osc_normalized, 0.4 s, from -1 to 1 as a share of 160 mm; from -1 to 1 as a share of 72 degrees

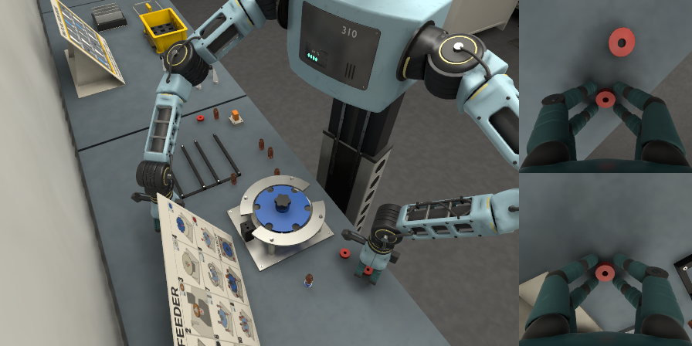R 526 -197 865, 0 1 -100, -82 -57 -1, 20, tips 18 -18 131, 19 19 131, -19 18 131, -19 -18 131. L 251 291 865, 0 0 -100, -97 -25 0, 21, tips 18 18 131, 19 -19 131, -19 -18 131, -19 20 131. Base. Camera 742 397 1753, -45 -47 -76, -70 71 -2

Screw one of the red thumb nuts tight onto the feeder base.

[0.000, 0.000, 0.000, 0.000, 0.000, 0.000, 0.89, 0.000, 0.036, 0.000, 0.000, -0.030, 0.000, 0.000, -0.033, 0.000, 0.000, 0.033, 0.000, 0.000, 0.000, 0.000, 0.000, 0.000, 0.000, 0.87, 0.000, -0.034, 0.000, 0.000, 0.023, 0.000, 0.000, 0.024, 0.000, 0.000, -0.026, 0.000, 0.000, 0.000, 0.000]
